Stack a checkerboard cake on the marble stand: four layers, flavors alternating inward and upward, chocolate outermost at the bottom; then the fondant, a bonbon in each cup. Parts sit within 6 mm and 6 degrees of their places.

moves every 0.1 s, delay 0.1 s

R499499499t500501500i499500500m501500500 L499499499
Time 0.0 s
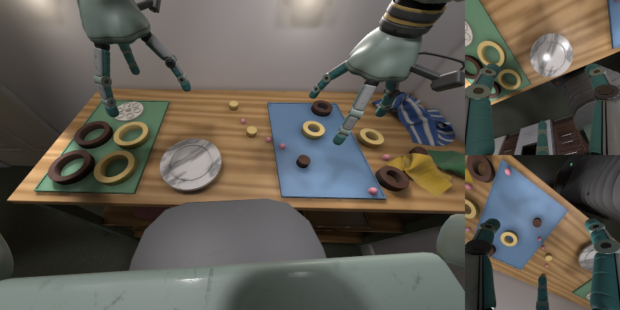C555 R563562325500600500400500493142t500418647i571541647m429541647e623531303 L458552332500600500600500507142t500582647i571459647m429459647e399512299

R500502499t500509500i492496500m508496500 L496502498500499500500
R500508500t500512500i490494500m510494500 L490506498500498500500
R500520502t500511500i491494500m509494500 L478515498500496500500
R499533506t500508499i491495499m509495499 L464522498500495500500
R499546509t500506500i491495500m509495500 L451530497500494500500
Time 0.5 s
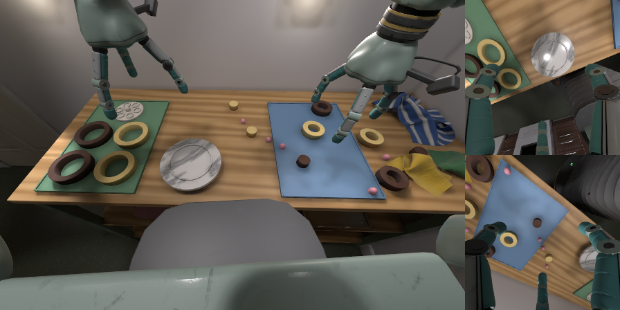C555 R563565326500600500400500493125t500430647i561535647m439535647e624532303 L456554332500600500600500508142t500582647i571459647m429459647e396514298

R500556510t500505500i491495500m509495500 L443535497500494500500
R501561510t500506500i490494500m510494500 L439537496500494500500
R502564509t500507500i490494500m510494500 L439537496500494500500
R502562509t500508500i490494500m510494500 L439538496500493500500
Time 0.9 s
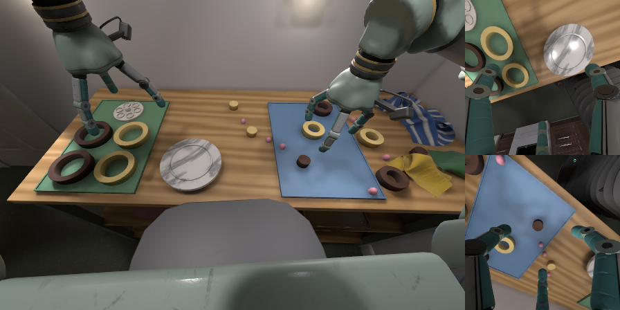C555 R563582329500600500400500493104t500437647i550529647m450529647e625543304 L439565331500600500599500515142t500582647i571459647m429459647e384522290

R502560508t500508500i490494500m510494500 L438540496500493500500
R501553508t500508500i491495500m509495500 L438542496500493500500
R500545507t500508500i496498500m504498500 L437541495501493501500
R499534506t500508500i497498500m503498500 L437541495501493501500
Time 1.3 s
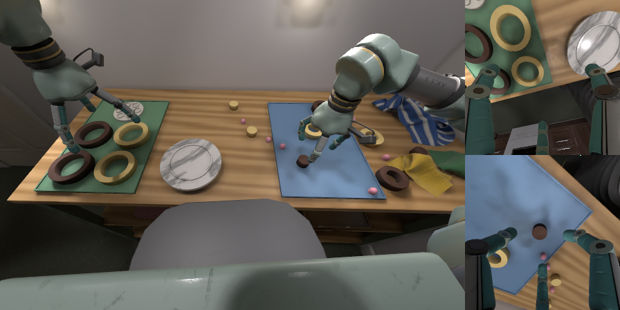C555 R564603332500600499400500493079t500447647i539522647m461522647e626555303 L418578330501600500597499523142t500582647i571459647m429459647e372532278

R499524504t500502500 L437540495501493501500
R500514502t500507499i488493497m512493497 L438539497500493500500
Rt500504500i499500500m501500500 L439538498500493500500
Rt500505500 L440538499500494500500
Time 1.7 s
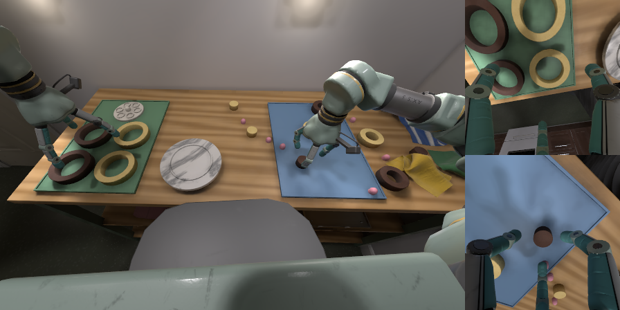C555 R564613334500600500400500493067t500453647i534520646m466520646e626561303 L398592328500600500595500531142t500582647i571459647m429459647e365541266

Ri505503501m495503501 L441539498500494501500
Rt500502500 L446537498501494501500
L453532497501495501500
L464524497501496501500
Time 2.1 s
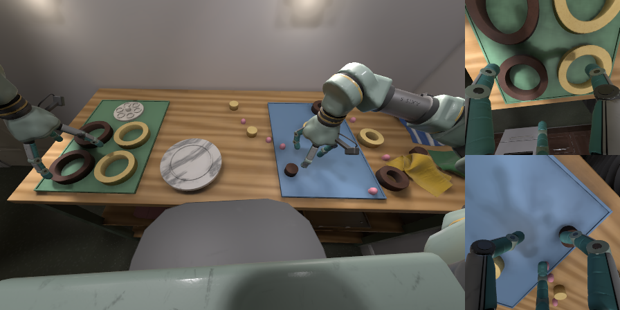C555 R564613334500600500400500493066t500459647i535521647m465521647e626561303 L376607328501600500592499538142t500582647i571459647m429459647e362548258

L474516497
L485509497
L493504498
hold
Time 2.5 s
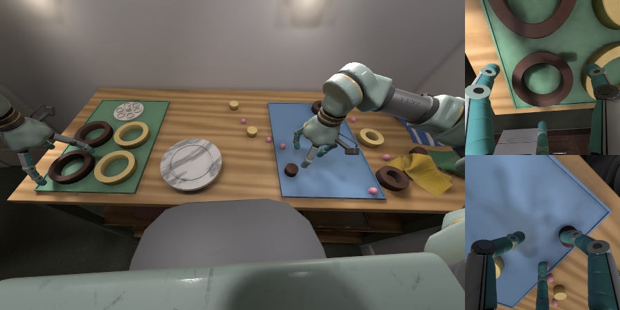C555 R564613334500600500400500493066t500459647i535521647m465521647e626561303 L367613327500600500591500541142t500582647i571459647m429459647e361549256

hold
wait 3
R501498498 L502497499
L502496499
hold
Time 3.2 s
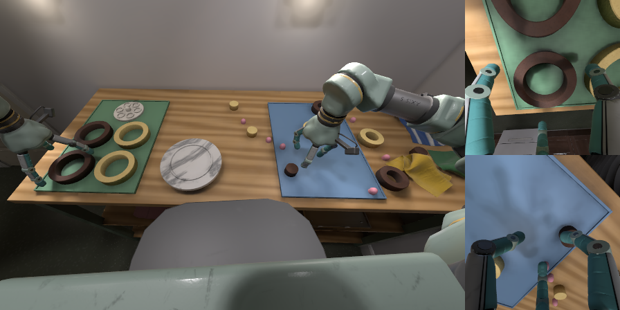C555 R564613334500600500400500493066t500459647i535521647m465521647e626561303 L367613327500600500591500541142t500582647i571459647m429459647e361549256

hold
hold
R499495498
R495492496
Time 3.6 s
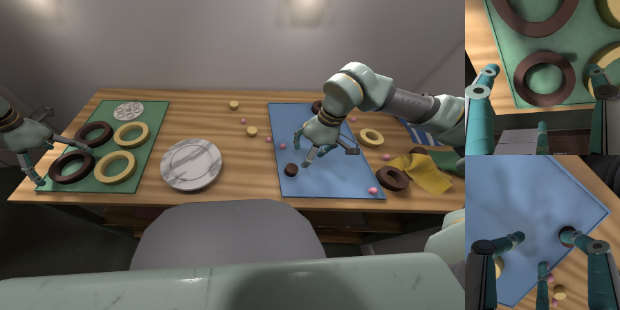C555 R564613334500600500400500493066t500459647i535521647m465521647e626561303 L367613327500600501591500541142t500582647i571459647m429459647e361549256

R486492490
R477496484
R473501481
R474504481
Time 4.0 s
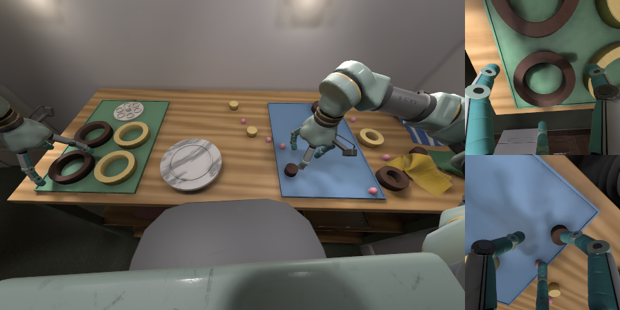C555 R558611330500600500400500493066t500459647i535521647m465521647e623561306 L367613327500600501591500541142t500582647i571459647m429459647e361549256

R480505484
R486504488
hold
hold
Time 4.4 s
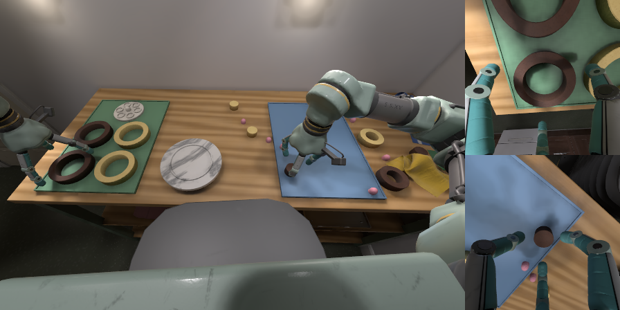C555 R552613326500600500400500493066t500459647i535521647m465521647e620563309 L367613327500600501591500541142t500582647i571459647m429459647e361549256

R500499498
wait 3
R500505498 L501505499
R499512498 L502511499
R499520498 L502519499
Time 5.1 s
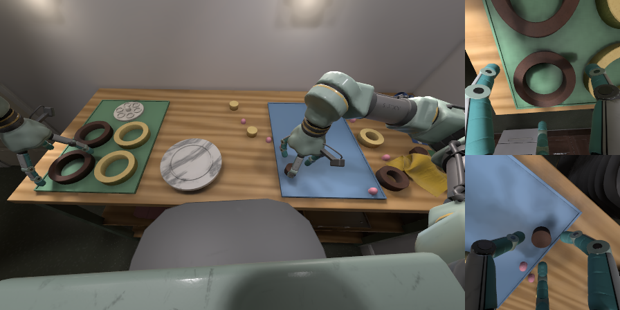C555 R552614326500600500400500493066t500459647i535521647m465521647e619565310 L367614327500600501591500541142t500582647i571459647m429459647e361550256

R499523499 L502522500
R500520499501499500500 L502520500
R501515499 L501514500
R501508499 L501507499
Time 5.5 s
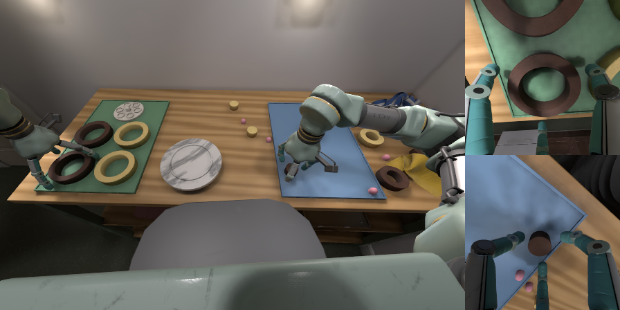C555 R551620325500600500400500493066t500459647i535521647m465521647e619568309 L368620327500600500591500541142t500582647i571459647m429459647e361551257

hold
hold
hold
hold
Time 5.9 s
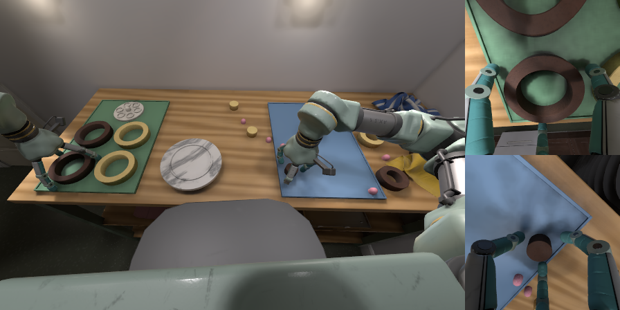C555 R551622325500600500400500492066t500459647i535521647m465521647e619569309 L368622327500600501591500541142t500582647i571459647m429459647e362552257

Rt500508500i493496500m507496500 Lt500492500i493504500m507504500
Rt500512500i490494500m510494500 Lt500488500i489506500m511506500
Rt500512500i490494500m510494500 Lt500489500i490506500m510506500
Rt500508500i493496500m507496500 Lt500491500i496502500m504502500
Rt500507498i491495497m509495497 Lt500496502i492504502m508504502
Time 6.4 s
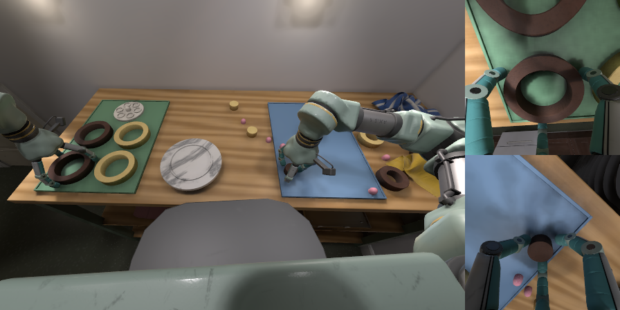C555 R551622325500600500400500492044t500471647i526515647m474515647e619569309 L368622327500600501591500541124t500570647i560465647m440465647e362552257

Rt500503500i497498500m503498500 Lt500486502i478513502m522513502
Rt500505498i495497498m505496498 Lt500475502i464521499m537522499
Rt500511496i487492494m514491494 Lt500472500i463521497m538523497
Rt500518492i478487488m523486488 Li464520497m537522497
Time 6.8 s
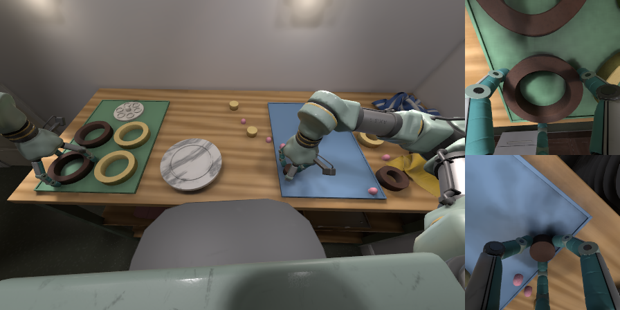C555 R551622325500600500400500492037t500474646i523513646m477514646e619569309 L368622327500600501591500541117t500567648i557468648m442467648e361552257

Ri479488489 Lt500475500i466518498m534520498
R501496499t500515494i483491492m518489491 L500495499t500478501i469517499m532519499
R501489499t500512495i487493494m515491493 L500489499t500481501i472515499m528518499
R496479500t500512496m514491494 L505477499t500483501i475514500m526516500
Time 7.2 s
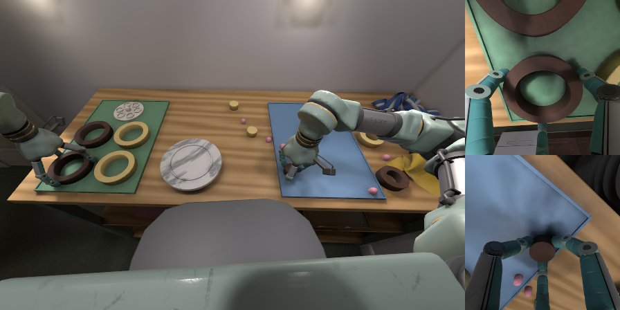C555 R551622325500600500400500492034t500475646i521512645m478513646e619569309 L367621327500600500591500541117t500567648i557468648m442466648e361552257

R487467500i487493495 L513463500t500484501i478512500m523515500
R472463501 L529457502t500486502i479511501m522514501
R456465502 L546460504t500486501i481510501m520513501
R443473503t500511496i488493495m513491494 L559468506
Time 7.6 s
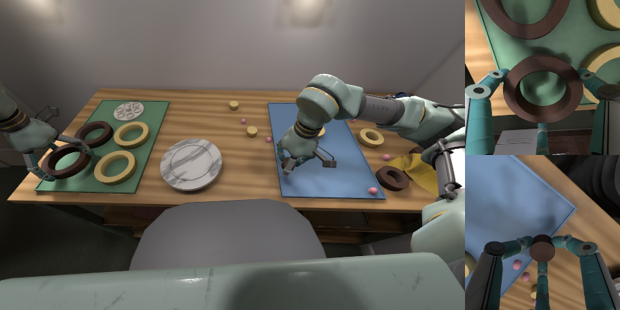C555 R546612326500600501400500493035t500475646i521513646m477513646e616565313 L372611328500600501591500541117t500568648i557468648m442467648e361550257

R436481504t500510496i489493495m513492494 L565474508t500486501i482510501m519512501
R434487505m512492494 L562478508e512488532
R433492504m512492495 L555482507e512489530
R433494503i490494496m511492495 L543487504e511490525
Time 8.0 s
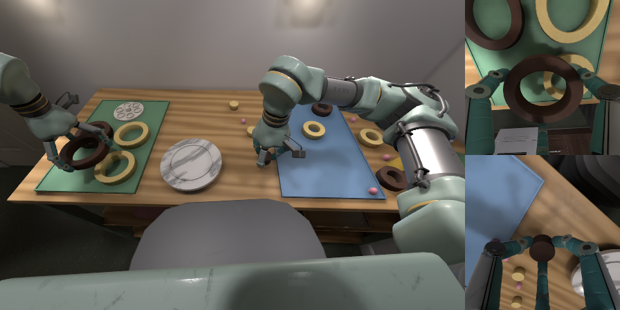C555 R522606327501600500400501493035t500475646i522512646m477513646e591561327 L395603331499600501591500541118t500568648i557468648m442467648e365545267

R432496502 L531490502
R432496501 L519493501
R432496501
R433496502 L504497499500500499500
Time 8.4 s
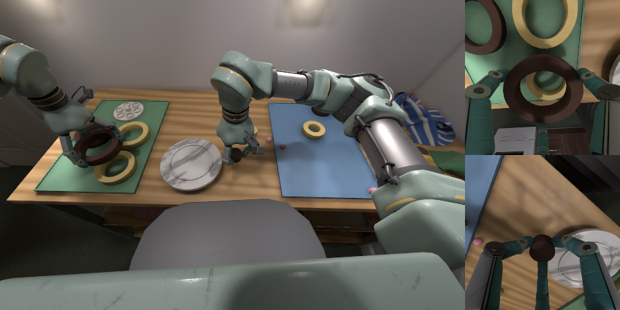C555 R502605328501600500400501492035t500475646i522512646m477513646e573560332 L402600332500600501591500541118t500568648i557468648m442467648e367543271

R433497503
R436499503
R440503503
R452508502t500511496i488493495m513491494 Li483510501m518513501
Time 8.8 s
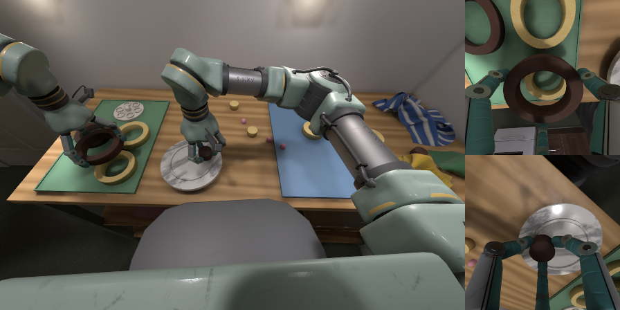C555 R480605329501600500400501493035t500475646i522512646m477513646e551559333 L403600332500600500591499541118t500568648i557468648m442467648e367543271

R468514501t500512495i486492494m515489493
R484516500t500514494i484491492m516488491
R495513499t500512495i487492494m514490493
R500507499t500509496i491494496m511492495
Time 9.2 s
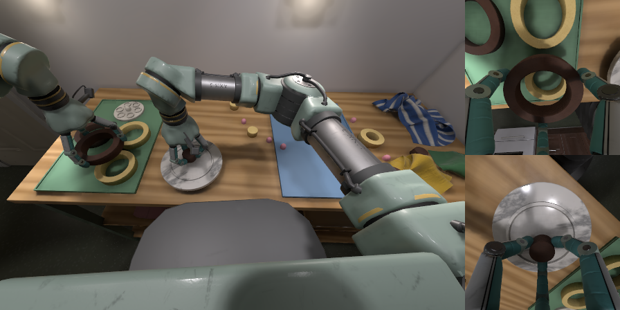C555 R470609329501600500400501492035t500475646i521512645m477513646e539560331 L403600332500600500591499541118t500568648i557468648m442467648e367543271

hold
Rt500510496 L501498499
R501499499t500511496i489494495m512491494
R501499499t500512496i488493495m513491494
hold
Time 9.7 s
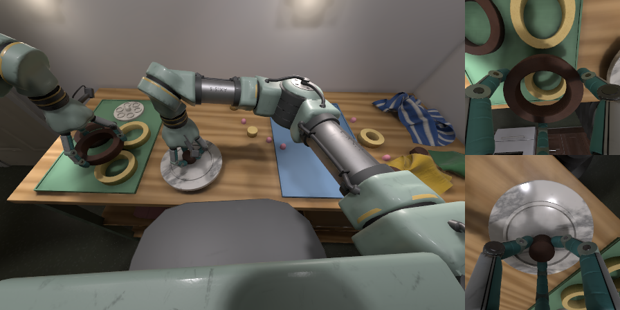C555 R469611329500600500400500492035t500474646i521512645m477513646e539562331 L403600332500600500591499541118t500568648i557468648m442467648e367543271

hold
R503500498
R504501498
R504503498t500511496i490493496
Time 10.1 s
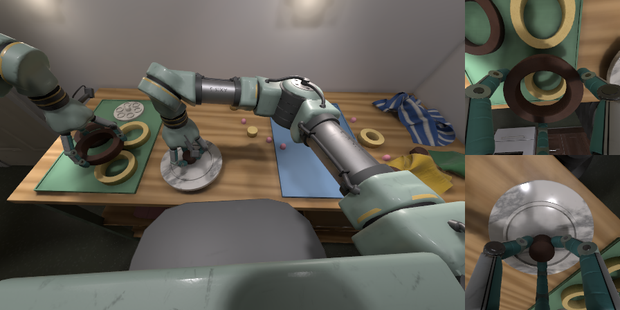C555 R470611329500600500400500492035t500474646i521512645m477513646e539562331 L403600332500600500591499541118t500568648i557468648m442467648e367543271

R502504498
R501505499m512492495
R501505499
Lm517514501
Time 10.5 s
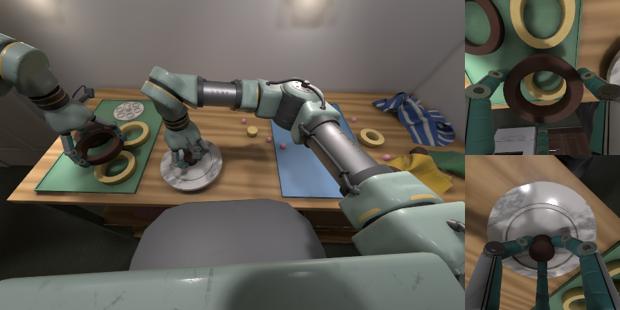C555 R470613329500600500400500492035t500474646i522512646m477513646e539564331 L403600332500600500591499541118t500568648i557468648m442467648e367543271

hold
R501498499t500512496i488493495m513490494
hold
hold
R501499499
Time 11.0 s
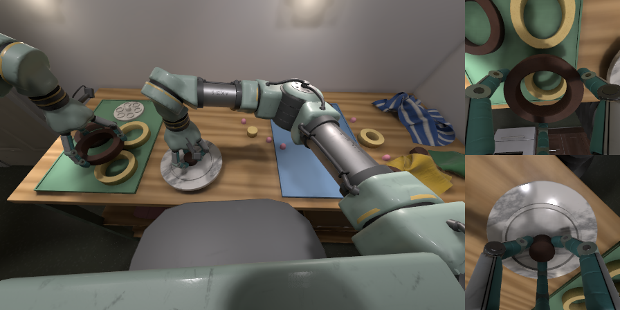C555 R470613329500600500400500492035t500474646i521512646m477513646e539564331 L403600332500600500591499541118t500569647i557468648m441468648e367543271

hold
Lt499486502i484511501m518513501
Rt500506498i494496498m507495498
R501498499t500500499i499500500m501500500
Rt500498500i501501500m499501500
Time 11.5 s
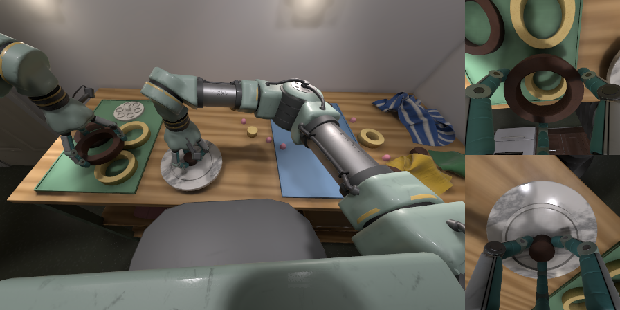C555 R470613329500600500400500492036t500474646i522512646m477513646e539564331 L403600332500600500591499541118t500569648i557469648m441468648e367543271

Rt500497500i502501500m498501500 Lt499484502
R501494499t500497500i503502499m497501499
R502486499t500492500i507504500m493504500
R508475501t500485500i514508500m486508500
R519465503500501500500t500478500i520512501m481512500 Lt499484502i483511501m519514501
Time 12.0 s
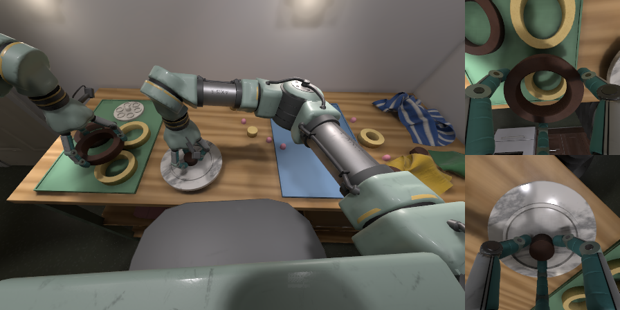C555 R470611329500600501400500492048t500467646i527515646m472516646e540561331 L403600332500600500591499541118t500569648i557469648m441468648e367543271

R534464507t500475500i524514501m478513500
R551471510
R563483511
R570494511500501500500 Lt499483502i482512501m520515501
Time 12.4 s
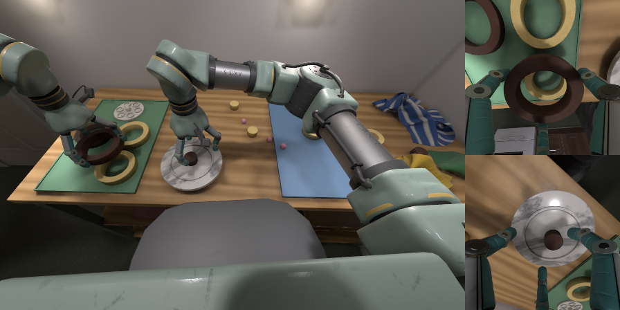C555 R481601332500600501400500493101t500441647i551529647m449529647e553555333 L403600332501600500591499541118t500569648i557469648m441468648e367543271

R571500511
R571503512
R571504511499501500500
R571503511
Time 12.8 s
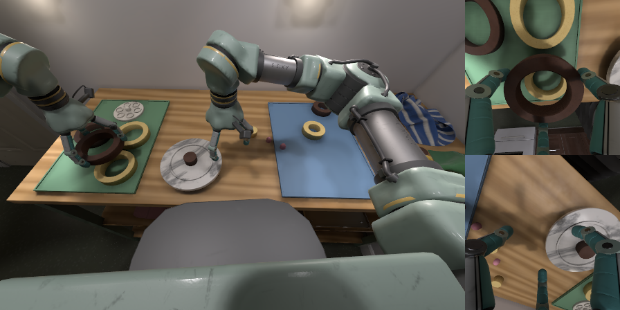C555 R501600336500600501400500494105t500439646i553530647m448530646e570555333 L403600332500600500591499541118t500569648i557469648m441468648e367543271

R571504511500502500500
R571505512
R572507512
R572506513500501499500
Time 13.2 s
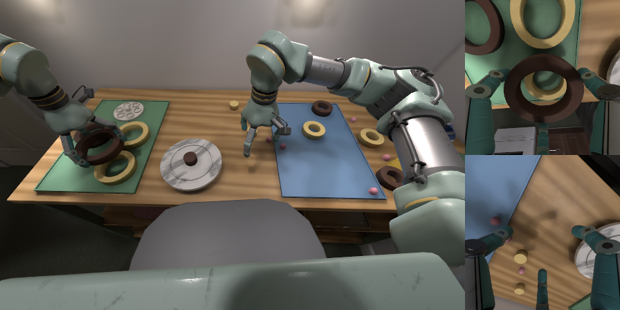C555 R524602340499600501400499496105t500439646i553530647m448530646e592555327 L403600332501600500591499541118t500569648i557469648m441468648e367543271

R573505514 Lt499483502m519515501
R573504514500502499500 Lt499483502i483512501
R574504513 Lt499483502
R573505513500502500500 Lt499483502m520515501
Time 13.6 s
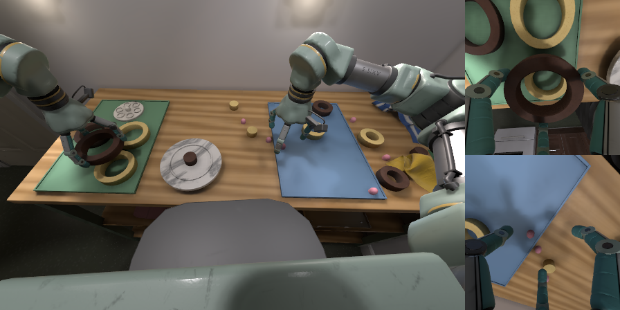C555 R547604346500600501400500497105t500439646i553530647m448530646e611555317 L403600332500600500591499541118t500569648i557469648m441468648e367543271

R572505513 Lt499483502i482513501
R571505513500501500500 Lt499483502
R571504513 Lt499482502
R572504513500501499500 Lt499482502
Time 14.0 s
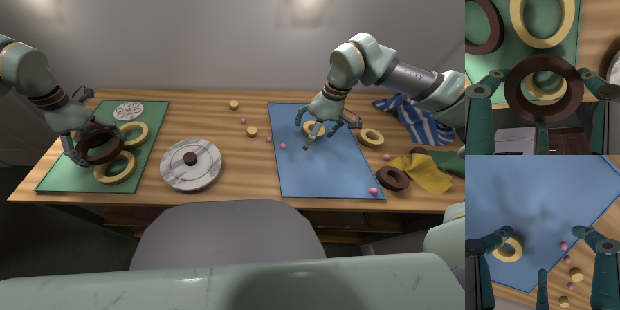C555 R571606351499600500400499498105t500439646i553530647m448530646e625554305 L403600332500600500591499541118t500569648i557469648m441468648e366543271

R572504513 Lt499482502
R573504512500502500500 Lt499482502
R572503512 Lt499482502
R572503512 Lt499482502
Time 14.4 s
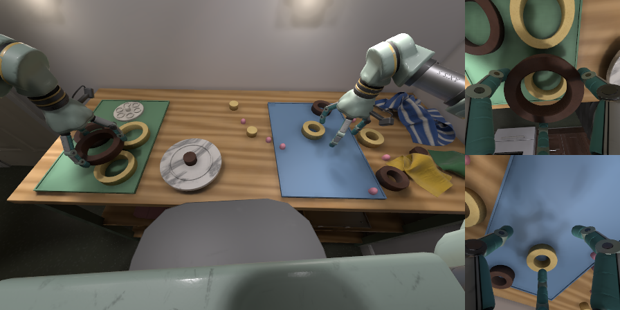C555 R595608356500600500400500499105t500439646i553530647m448530646e632554296 L403600332500600500591499541118t500569648i557469648m441468648e366543271

R570504513501501499500 Lt499482502
R570505514 Lt499482502i483512501
R565507513501501499500 Lt499482502
R557509511 Lt499482502m521515501
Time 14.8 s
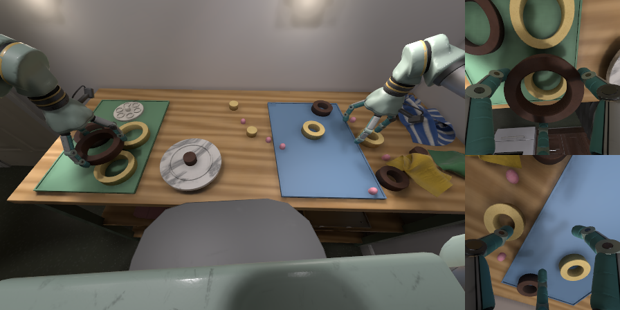C555 R618610361499600500400499501105t500439646i553530647m448530646e635553292 L403600332500600500591499541118t500569648i557469648m441468648e366543271

R544510507 Lt499482502
R530510504 Lt499482502
R517508502 Lt499482502
Lt499482502
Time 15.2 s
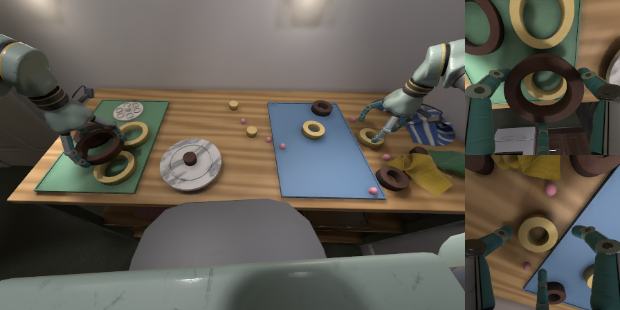C555 R635613364499600500400499501105t500439646i553530647m448530646e634554293 L403600332500600500591500541118t500569648i557469648m441468648e366543271

Lt499482502
Lt499482502
Lt498482502
Lt498482502
Lt498482502
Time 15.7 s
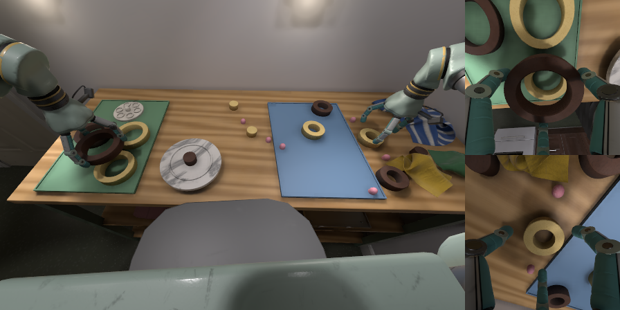C555 R637615365500600500400500501105t500439646i553530647m448530646e634555294 L403600332500600500591500541117t500569648i557469648m441468648e366543271

Lt498482502
Lt498481502
R499498499 Lt498481502i484513501
Lt498481501
Lt498481501
Lt498481501m521516500
Lt498483502i483512501
Lt498484502i484511501m520516501
R499499499 Lt498485502i485511501m518515501
R499505499 Lt498483502i485510501
R499512499 Lt498482502
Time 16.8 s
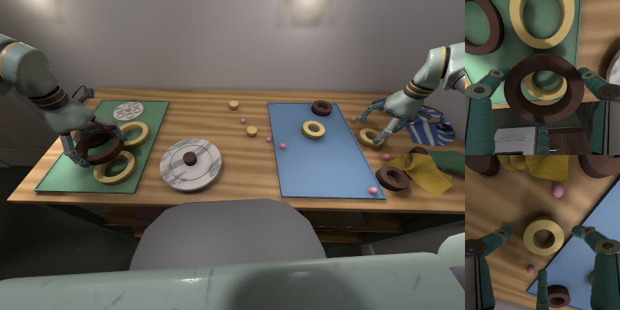C555 R636615365500600500400500501105t500439646i553530647m448530646e634555294 L403600332500600500591500541118t500570648i557470648m442469648e366543271

R499520499 Lt498482502
R499523499500501500500 Lt498482502
R499520499 Lt498482502
R500514499 Lt498482502m518515501
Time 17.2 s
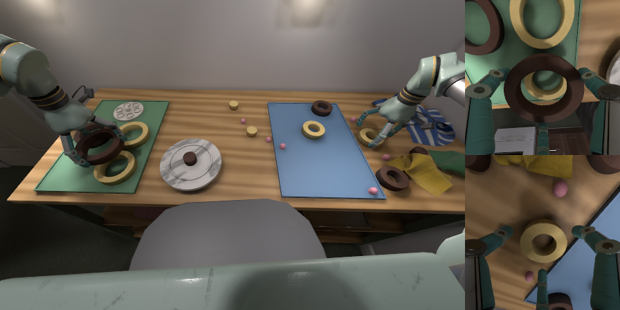C555 R636622365500600500400500502105t500439646i553530647m448530646e633558294 L403600332500600500591500541118t500570648i557470648m442468648e366543271

R500507499 Lt498482502
Lt498482502
Lt498482502
Lt498482502m518516501
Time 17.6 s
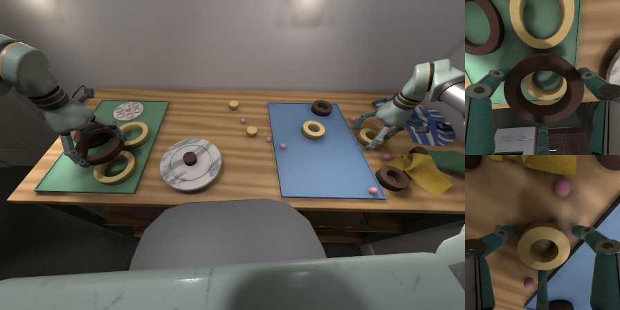C555 R636624365500600500400500502105t500439646i553530647m448530646e633559294 L403600332500600500591500541118t500570648i557469648m442469648e366543271

Lt498482502
Lt498482502
Rt500511500i494496500m508496500 Lt498482502
Rt500515500i490494500m511494500 Lt498482502
Rm511494500 Lt498482502
Rt500505500i491495500m504497500 Lt498482502
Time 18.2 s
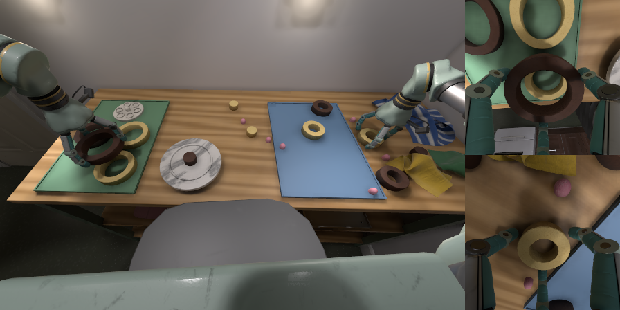C555 R636624365500600500400500502084t500452647i545526647m457525646e633559294 L403600332500600500591500541118t500570648i557469648m442469648e366543271

Rt500501500i496498500m504497500 Lt498482502
Rt500499500i499500500m501499500 Lt498482502
Rt500508499i490494499m512493499 Lt498482502
Rt500517497i479488495m522488495 Lt498482502
R499495498t500520496i474485493m526485493 Lt498482502
R499487498t500516497i479488495m521488495 Lt498482502
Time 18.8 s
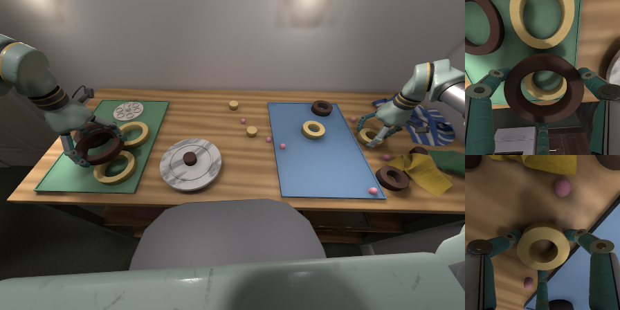C555 R636624365500600500400500502077t500454646i541524647m460523647e633559294 L403600332500600500591500541118t500570648i557469648m442469648e366543271

R493476497t500512498i484491497m517491497 Lt498482502
R483465495t500510499i487493498m513493498 Lt498482502
R468461492t500508499i490495498m511494498 Lt498482502
R453464488t500506499i491495499m509495499 Lt498482502
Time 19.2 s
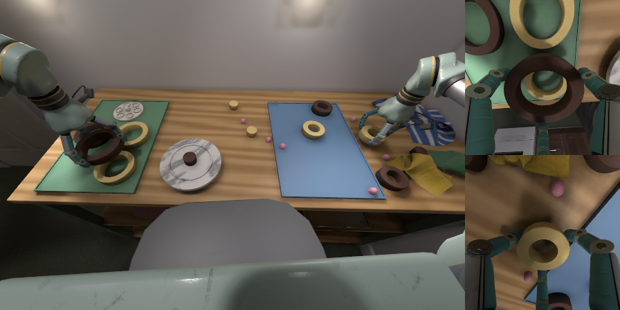C555 R633617364500600500400500502077t500454647i541523647m460523647e634555292 L403600332500600500591500541118t500570648i557469648m442469648e366543271

R441472486i492496499m508496499 Lt498482502
R433480485t500506499 Lt498482502
R430485486 Lt498482502i486509501
R429489486m509495498 Lt498482502
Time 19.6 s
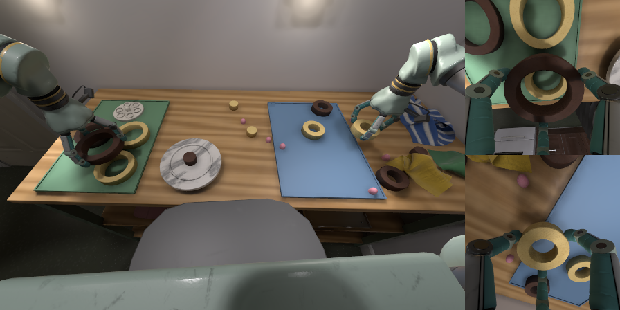C555 R617609360500600501400500502077t500454646i541524647m460523647e635553292 L403600332500600500591500541118t500570648i557469648m442469648e366543271

R429491486t500507499i491495499 Lt498482502
R429493485 Lt498482502i486510501m519517501
R430493485 Lt498482502
R430493485 Lt498482502
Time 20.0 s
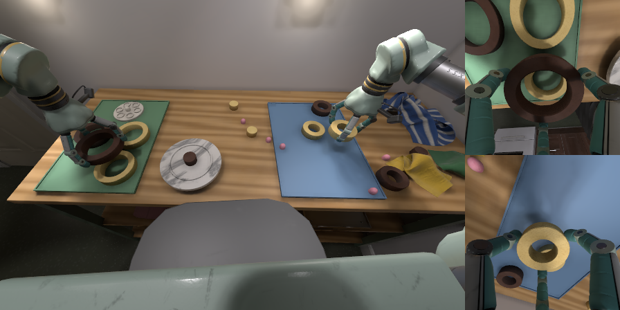C555 R594606356500600500400500502077t500454646i541524647m460523646e632553296 L403600332500600500591500541118t500569648i557469648m441469648e366543271

R431493485 Lt498482502
R431492485 Lt498482502
R431493484 Lt498482502
R430493484 Lt498482502
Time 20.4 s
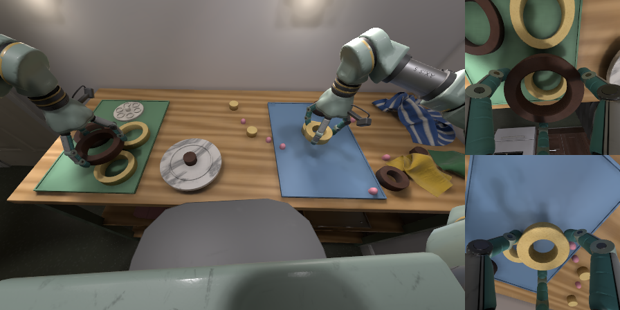C555 R568604350500600500400500502077t500454646i541523647m460523646e622554308 L403600332500600500591500541118t500569648i557469648m441469648e366543271

R430494485 Lt498482502
R430494486 Lt498482502
R430494485 Lt498482502
R430493485 Lt498482502
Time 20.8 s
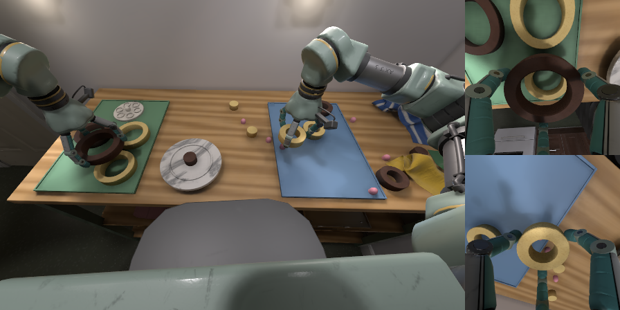C555 R548602346500600500400500502077t500454646i541523647m460523646e611555317 L403600332500600500591499541118t500569648i557469648m441469648e367543271

R430493484 Lt498482502
R431494486 Lt498482502
R431495486 Lt498482502
R432495485 Lt498482502
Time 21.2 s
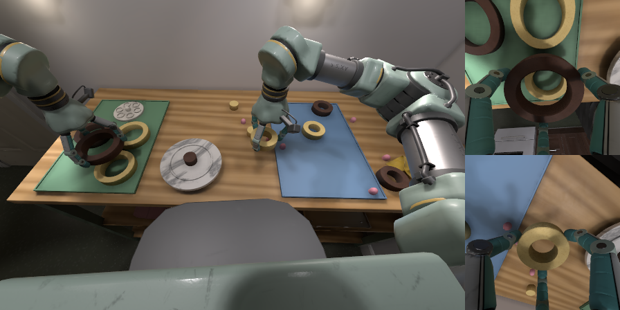C555 R525600341500600500400500502077t500454646i541523647m460523646e592555327 L403600332500600500591499541118t500569648i557469648m441469648e367543271

R433494485 Lt498482502
R434493485 Lt498482502
R433494486 Lt498482502
R431495486 Lt498482502i487510501
